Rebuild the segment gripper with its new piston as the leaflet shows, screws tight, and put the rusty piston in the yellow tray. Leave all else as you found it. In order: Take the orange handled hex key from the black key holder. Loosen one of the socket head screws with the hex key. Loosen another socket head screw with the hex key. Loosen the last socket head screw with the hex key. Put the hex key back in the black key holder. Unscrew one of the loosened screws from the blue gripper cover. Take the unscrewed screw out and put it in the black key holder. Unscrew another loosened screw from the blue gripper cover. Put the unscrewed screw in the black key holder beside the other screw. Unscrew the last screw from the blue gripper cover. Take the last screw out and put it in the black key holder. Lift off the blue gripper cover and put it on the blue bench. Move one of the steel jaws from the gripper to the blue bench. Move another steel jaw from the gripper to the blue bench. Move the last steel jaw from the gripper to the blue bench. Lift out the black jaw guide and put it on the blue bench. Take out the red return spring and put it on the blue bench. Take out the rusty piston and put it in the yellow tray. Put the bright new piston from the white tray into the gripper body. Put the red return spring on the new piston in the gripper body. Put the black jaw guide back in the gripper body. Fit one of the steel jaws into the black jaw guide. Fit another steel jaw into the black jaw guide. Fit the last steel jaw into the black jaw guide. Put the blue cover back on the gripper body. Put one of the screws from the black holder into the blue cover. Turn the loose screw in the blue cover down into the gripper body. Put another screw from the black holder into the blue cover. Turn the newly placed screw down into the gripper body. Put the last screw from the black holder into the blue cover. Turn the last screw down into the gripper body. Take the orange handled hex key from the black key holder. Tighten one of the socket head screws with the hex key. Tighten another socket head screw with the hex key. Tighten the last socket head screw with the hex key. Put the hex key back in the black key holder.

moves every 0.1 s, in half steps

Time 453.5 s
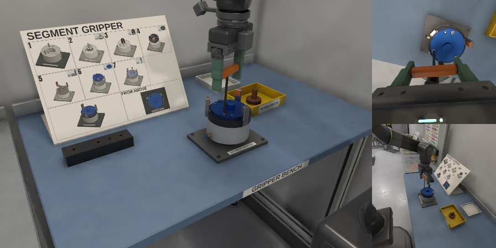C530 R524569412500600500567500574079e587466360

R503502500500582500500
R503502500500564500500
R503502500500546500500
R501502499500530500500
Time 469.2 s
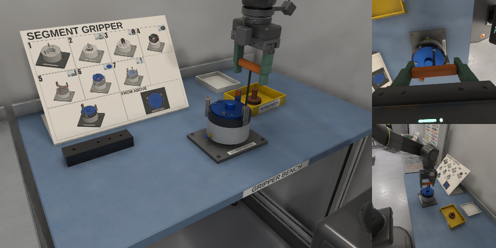C530 R539569421500600500553500415079e593466360

hold
hold
R503494500500494500500
R501482499500484500500
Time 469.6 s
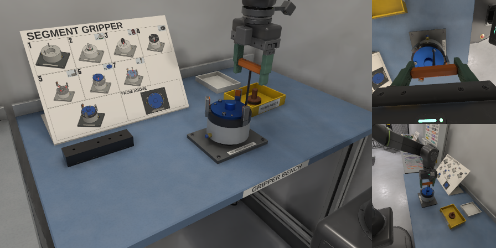C530 R539568421500600500555500417079e593466360

R490464496500478500500
R471450492500476500500
R443462487500470500500
R419474484500466500500
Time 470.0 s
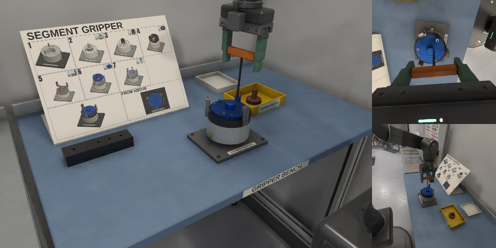C530 R531560419501600500571500429079e592466359

R403486480500464500500
R398494477499462501500
R396502479499460501500
R396506482499460501500
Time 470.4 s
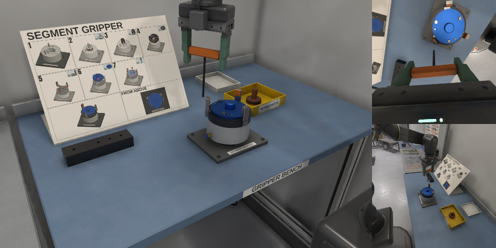C530 R508559415501600500588499452079e580468363

R398510480500462503500
R399512476501462501500
R402514476500462500500
R402516479499462501500
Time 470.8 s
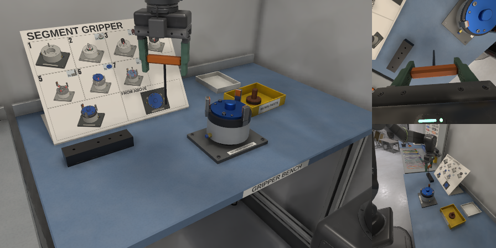C530 R486562410501600500598499479079e564474365

R405520481499462501500
R406522480500460503500
R403522480500460503500
R403522480501462501500
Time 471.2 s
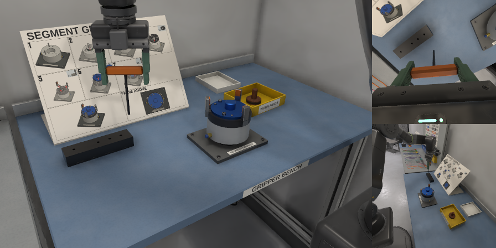C530 R467566406500600500600500505079e547484366

R403526483500462500500
R403532483499462501500
R408538481499462501500
R413542478501462501500
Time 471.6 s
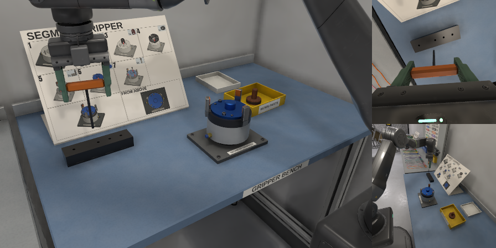C530 R446574402501600500594499533079e530499367

R427544484501464501500
R446546487500470503500
R472540495499482501500
R491530497
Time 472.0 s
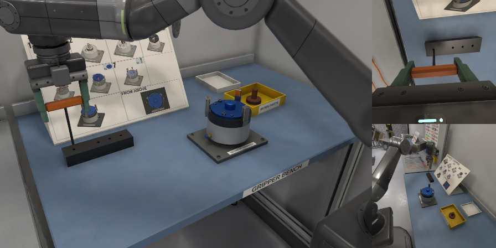C530 R433584399501600500585499553079e519512366

R501516499501498501500
hold
hold
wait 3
R504496501
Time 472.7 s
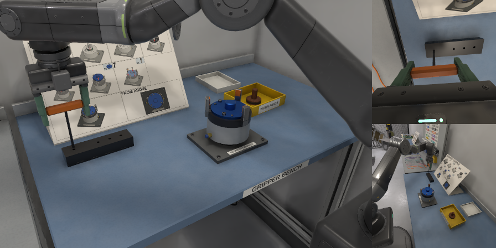C530 R433586399500600501584500554079e519512366

hold
hold
hold
R503500497
R503502494
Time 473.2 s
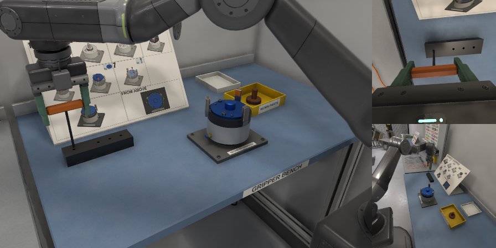C530 R433586399500600501584500554079e519512366

R504504496
R504504498
R503508500
R501510501
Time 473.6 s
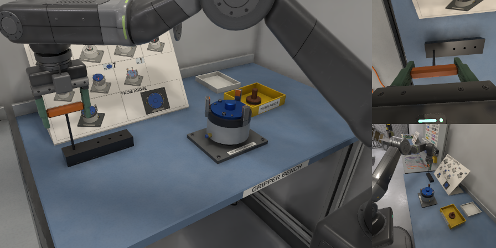C530 R433587399500600501584500554079e519512366

hold
hold
hold
R503508500
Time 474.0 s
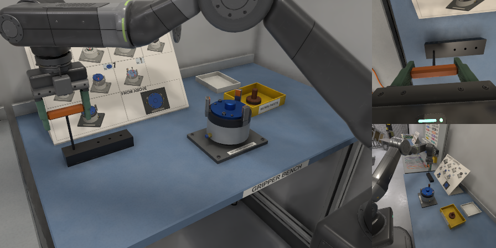C530 R433588399500600500584500554079e519513366

R504520501
R504524501
R501516501
R503508500
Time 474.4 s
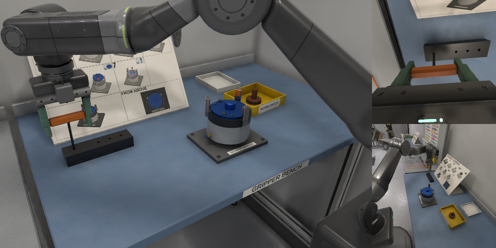C530 R433593399500600500584500554079e518514366

hold
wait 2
R503498500500500500525
hold
hold
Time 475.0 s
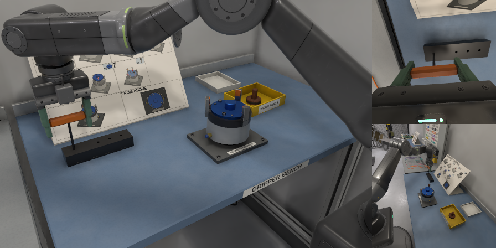C530 R433593399500600500584500554080e518514366

hold
R503498500
hold
R503484500
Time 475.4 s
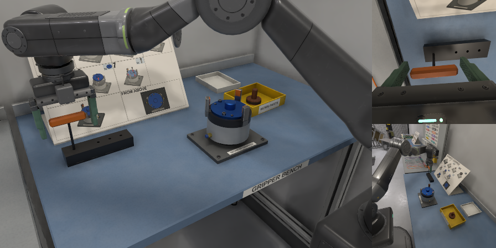C530 R433593399500600500584500554104e518514366

R504460498
R507442498
R508436497
R520436494
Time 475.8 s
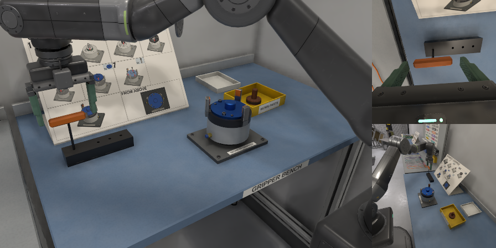C530 R434583399500600500584500554104e520511366

R541438486
R552446483
R548462485
R531482491
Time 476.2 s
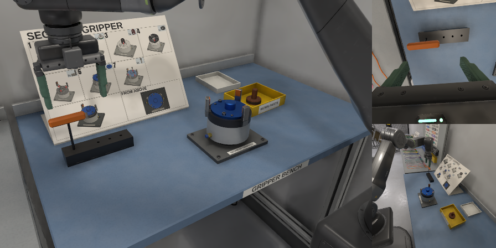C530 R443572396500600500584500554104e529499364

R515494495
hold
hold
hold
